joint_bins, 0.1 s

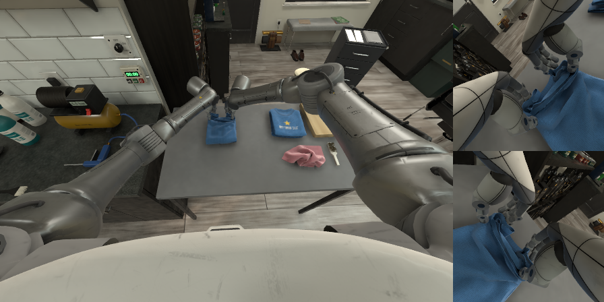R joints 79 25 -104 63 75 -38 48, 776 -63 49, -20 -7 -98, 92 33 -21, 25, tips 15 31 134, 26 72 136, 6 71 136, -11 72 132. L joints 55 12 -44 57 36 -67 23, 775 54 51, -20 7 -98, -92 34 21, 24, tips 15 -31 134, 26 -71 136, 7 -72 135, -11 -74 132. Torso joints 819. Base. Camera 128 -4 683, 54 -3 -84, -5 -100 0

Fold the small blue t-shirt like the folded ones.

127 129 127 129 122 130 132 99 128 128 128 128 127 128 128 130 128 128 129 128 127 129 128 129 127 131 128 98 128 128 128 128 129 128 128 128 128 128 128 127 128 128 128 128
